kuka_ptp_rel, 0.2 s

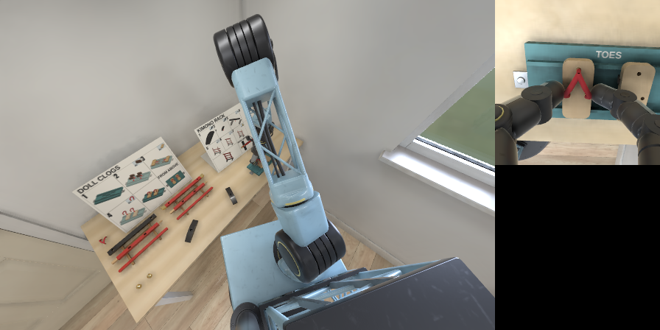R joints -14 44 -25 120 49 25 6, 617 -60 54, 3 3 -100, 54 -84 -1, 26, tips 0 -25 176, 30 107 171, 0 24 177, -30 106 171. Torso joints 504. Base. Camera 10 183 905, 56 -16 -81, -27 -96 0

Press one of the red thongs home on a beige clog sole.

PTP_REL {A1 0.29, A2 0.21, A3 0.41, A4 0.07, A5 0.29, A6 -0.40, A7 -0.30}
GRIP(11.1)
